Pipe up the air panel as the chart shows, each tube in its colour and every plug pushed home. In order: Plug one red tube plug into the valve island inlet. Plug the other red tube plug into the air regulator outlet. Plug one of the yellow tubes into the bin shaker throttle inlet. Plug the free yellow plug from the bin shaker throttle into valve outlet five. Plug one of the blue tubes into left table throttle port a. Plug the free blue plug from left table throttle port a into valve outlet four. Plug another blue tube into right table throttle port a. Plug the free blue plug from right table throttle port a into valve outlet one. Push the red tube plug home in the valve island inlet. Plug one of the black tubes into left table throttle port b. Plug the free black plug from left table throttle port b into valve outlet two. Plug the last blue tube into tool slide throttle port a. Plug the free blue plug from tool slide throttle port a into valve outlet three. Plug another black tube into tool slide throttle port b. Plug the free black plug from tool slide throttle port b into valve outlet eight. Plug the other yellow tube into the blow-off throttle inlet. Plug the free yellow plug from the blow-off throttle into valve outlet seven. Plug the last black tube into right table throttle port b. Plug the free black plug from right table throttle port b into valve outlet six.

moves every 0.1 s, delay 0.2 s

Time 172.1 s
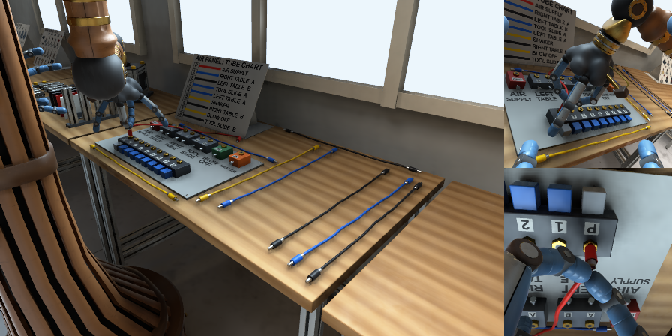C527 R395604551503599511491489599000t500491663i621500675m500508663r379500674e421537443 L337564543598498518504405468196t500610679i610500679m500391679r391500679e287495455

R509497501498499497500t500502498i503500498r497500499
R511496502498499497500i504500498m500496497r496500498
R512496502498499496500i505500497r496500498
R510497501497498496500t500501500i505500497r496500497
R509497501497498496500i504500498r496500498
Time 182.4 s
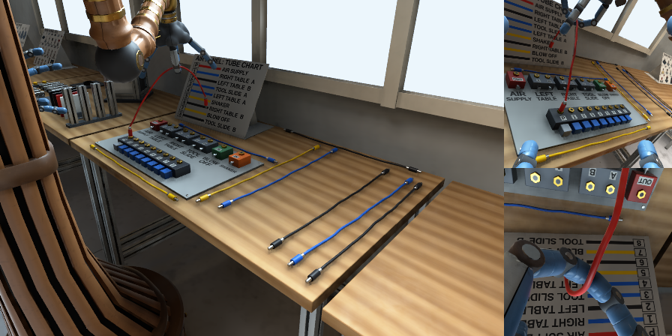C527 R436562578505598521482480596000t500493662i628500670m500507662r372500670e424534468 L337564544598498518504405468196t500610679i610500679m500391679r391500679e287495455

Rt500502499i503500498r497500498
hold
Rr498500499
Ri501500499
hold
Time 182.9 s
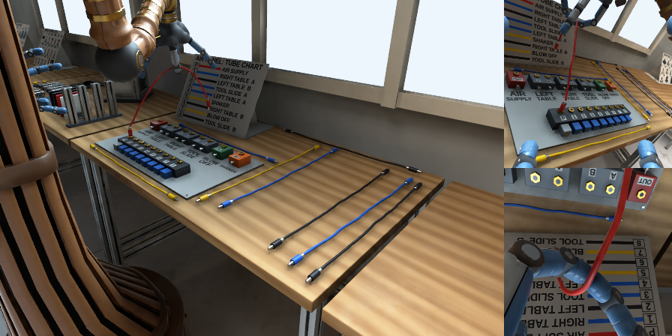C527 R436562578505598521482480596000t500493663i630500669m500507662r370500670e424534468 L337564544598498518504405468196t500610679i610500679m500391679r391500679e287495455

hold
hold
hold
hold
hold
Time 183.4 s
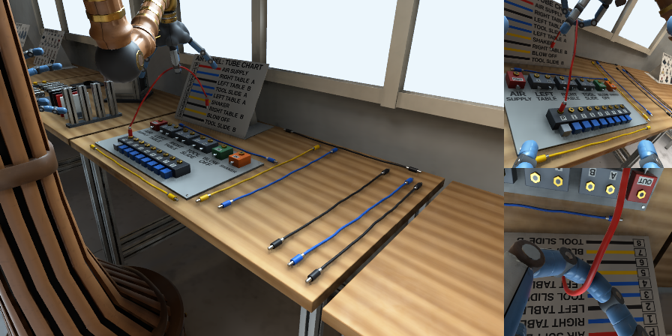C527 R436562578505598521482480596000t500493663i631500668m500507662r369500669e424534468 L337564544598498518504405468196t500610679i610500679m500391679r391500679e287495455

hold
hold
hold
hold
hold
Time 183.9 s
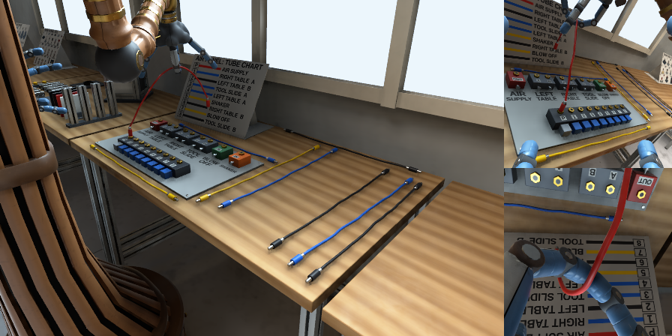C527 R436562578505598521482480596000t500493663i631500668m500507662r369500669e424534468 L337564544598498518504405468196t500610679i610500679m500391679r391500679e287495455

hold
hold
hold
hold
hold
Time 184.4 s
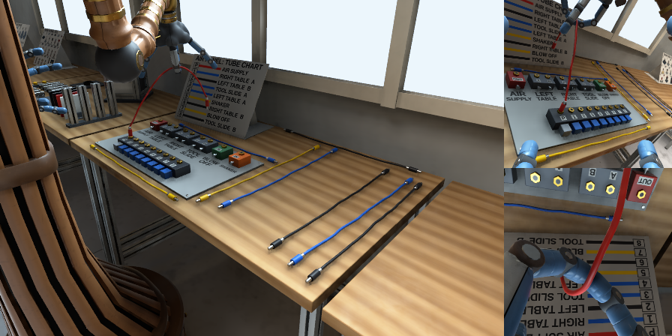C527 R436562578505598521482480596000t500493663i631500668m500507662r369500669e424534468 L337564544598498518504405468196t500610679i610500679m500391679r391500679e287495455

R498499502500497500500
R495499505500493500500
R492499509500490500500
R490499511499488500500
R489500512499486500500
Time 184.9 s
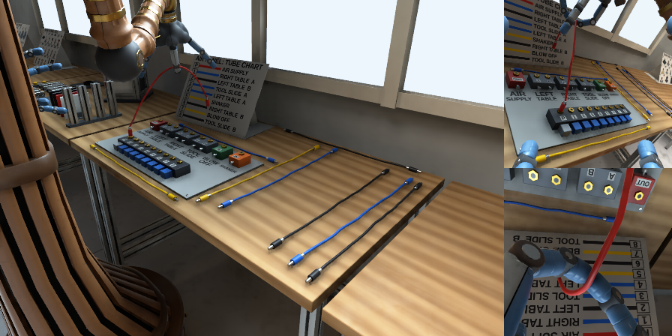C527 R435562580504598521477480595000t500493663i631500668m500507662r369500669e424533469 L337564544598498518504405468196t500610679i610500679m500391679r391500679e287495455

R489500512500486500500i500500501
R488501511500486500500t500502498i498500502r502500501
R487501510499486500500t500503498i496500503m500496497r504500502
R487500511499487500500i495500503r505500503
R486500511500487501500i495500503r506500503
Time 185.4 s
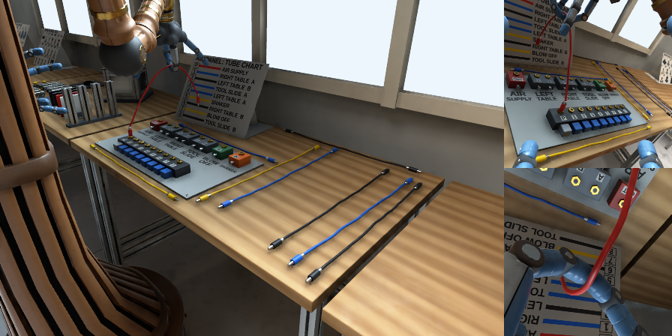C527 R429562587499598520454482587000t500493663i631500669m500507662r369500669e424531476 L337564544598498518504405468196t500610679i610500679m500391679r391500679e287495455

R485501510500486501500i495500502r506500503
R486502509499486500500i496500502
R485502509499487500500i496500502r503500502
R484502509500487500500
R484503508500486499500
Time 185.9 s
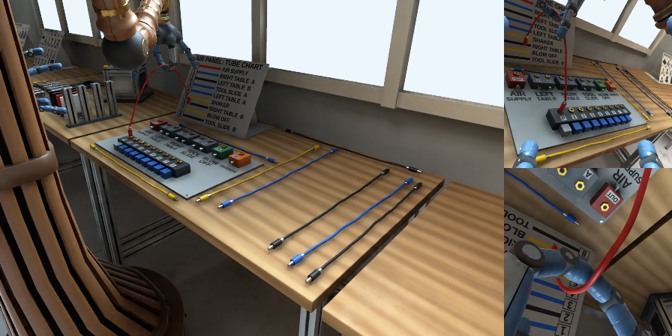C527 R421563593494598517433483572000t500493662i624500673m500507662r377500673e424529483 L337564544598498518504405468196t500610679i610500679m500391679r391500679e287495455

R483503508499486499500
R481505508499487498500
R480507508499487498500
R478509509499487498500e491493513
R478511509499487497500m500495497
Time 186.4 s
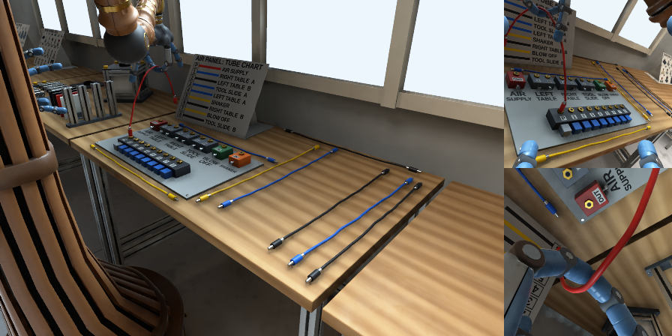C527 R412566598492599513416486553000t500493662i622500674m500507662r379500674e423526489 L337564544598498518504405468196t500610679i610500679m500391679r391500679e287495455

R478511509499487497500
R480512507499487498500
R482512506499487498500
R485513504499487497500
R489512502499489497500
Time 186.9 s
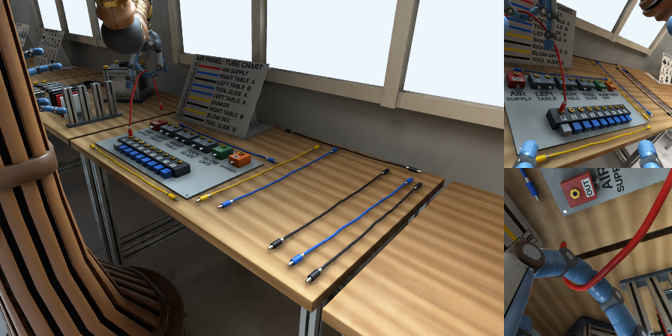C527 R400572604494600508405492531000t500493663i621500674m500507663r379500674e419522497 L337564544598498519504405468196t500610679i610500679m500391679r391500679e287495455

R491512499499492498500
R494512499499495498500
R495512499499497497500m500496497
R496510499499498497500t500502499i503500498m500497498r496500498
R498507499i506500497r494500496
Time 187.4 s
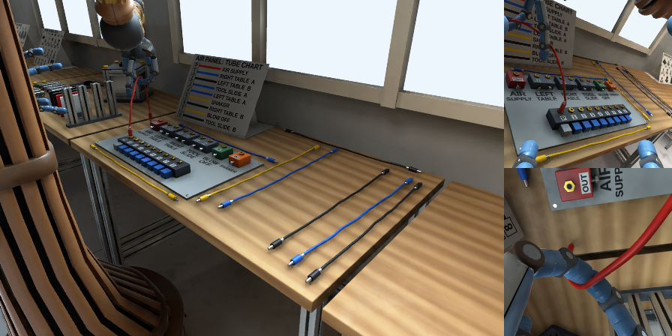C527 R394579605498600504401498513000t500493663i621500674m500507663r379500674e418519501 L337564544598498518504405468196t500610679i610500679m500391679r391500679e287495455

R500503499i507500496r493500496
Ri506500496r494500496
Ri504500497
Ri503500498r497500498
hold
